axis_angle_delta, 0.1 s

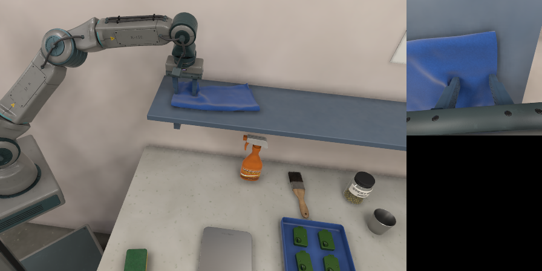R 619 -229 1281, 12 12 -99, -71 70 0, 49. Camera 138 -886 1811, 49 56 -67, 78 -62 6

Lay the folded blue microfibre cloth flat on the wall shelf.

position: -0.5 0.4 -0.1; rotation: -0.57 -0.82 0.03 0.2; gripper: 5.4
